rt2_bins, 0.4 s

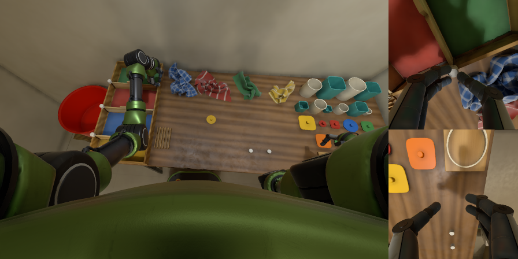R 259 -610 126, 0 0 -100, -100 -2 0, 45, tips 0 -32 146, 12 30 147, -12 30 147. L 674 212 90, 0 0 -100, 83 -56 0, 8, tips 0 15 145, 12 -12 146, -12 -9 147. Base. Head 0 69. Camera 89 -1 836, 36 0 -93, 0 -100 0

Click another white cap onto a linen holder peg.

0 128 128 128 128 128 128 164 128 128 128 128 128 128 128 128 128 109 104 146 128 128 110 181 128 137 128 128 118 128 128 115 128 128 128 128 128 128
